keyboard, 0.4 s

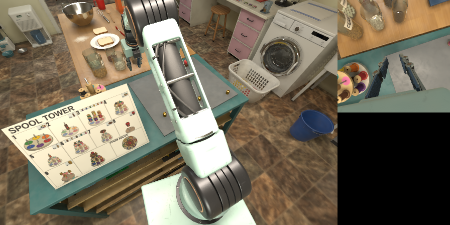R -192 554 723, -16 94 30, 88 0 48, 40. Base. Head -18 54. Camera 696, 0 81 58, 100 0 0

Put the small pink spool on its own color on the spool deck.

> d80 f13 w45 i3 j2
